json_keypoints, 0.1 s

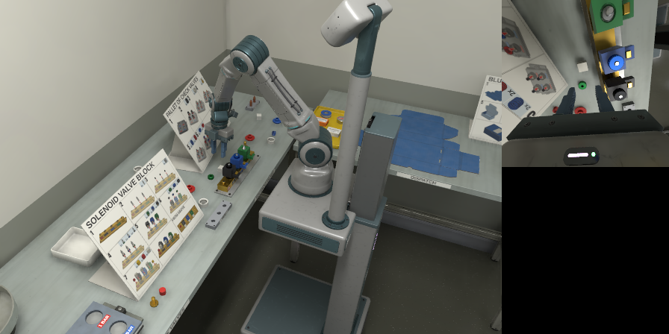R 472 -58 112, 1 9 -100, -99 17 1, 38. Base. Camera -262 1230 1148, 33 -73 -60, -91 -42 1
{"arm": {"points": [470.5, -69.3, 231.8, 500.3, -63.2, 112.2, 443.4, -53.3, 112.5]}, "base": [0.0, 0.0, 0.000]}

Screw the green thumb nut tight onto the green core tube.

{"arm": {"points": [483.7, -61.1, 218.4, 506.4, -38.9, 99.2, 451.5, -56.9, 99.3]}}
